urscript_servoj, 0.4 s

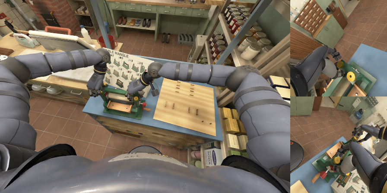R joints 75 20 -96 96 94 -48 -32, 426 77 220, 1 0 -100, -20 98 0, 37, tips 13 21 124, 24 73 126, 6 74 126, -10 40 61, -22 40 55. L joints 83 43 -104 88 93 -108 -167, 461 307 221, 0 0 -100, 83 -55 0, 42, tips 14 -15 125, 23 -72 125, 6 -72 125, -10 -41 65, -21 -39 60. Torso joints 911. Base. Camera 118 4 747, 52 3 -85, 6 -100 0
servoj([1.3171, 0.3428, -1.6724, 1.6691, 1.6346, -0.8318, -0.5575]) # right
rq_move(156) # right
set_thumb([0.013, 0.021, 0.124]) # right
set_index([0.024, 0.073, 0.126]) # right
set_middle([0.006, 0.074, 0.126]) # right
set_ring([-0.010, 0.040, 0.061]) # right
set_little([-0.022, 0.040, 0.055]) # right
servoj([1.4528, 0.7487, -1.8115, 1.5350, 1.6302, -1.8791, -2.9207]) # left
rq_move(142) # left
set_thumb([0.014, -0.015, 0.125]) # left
set_index([0.023, -0.072, 0.125]) # left
set_middle([0.006, -0.072, 0.125]) # left
set_ring([-0.010, -0.041, 0.065]) # left
set_little([-0.021, -0.039, 0.060]) # left
set_torso([0.911])
set_base([0.000, 0.000, 0.0000])

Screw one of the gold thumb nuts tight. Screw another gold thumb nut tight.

servoj([1.2728, 0.3000, -1.5953, 1.5757, 1.7446, -0.9776, -0.8330]) # right
rq_move(162) # right
set_thumb([0.014, 0.021, 0.124]) # right
set_index([0.024, 0.072, 0.126]) # right
set_middle([0.006, 0.072, 0.126]) # right
set_ring([-0.010, 0.040, 0.066]) # right
set_little([-0.021, 0.039, 0.060]) # right
servoj([1.4513, 0.7551, -1.8025, 1.4766, 1.7252, -1.8604, -2.8003]) # left
rq_move(160) # left
set_thumb([0.014, -0.021, 0.125]) # left
set_ring([-0.010, -0.041, 0.066]) # left
set_little([-0.021, -0.039, 0.059]) # left
set_base([0.000, 0.000, -0.0002])
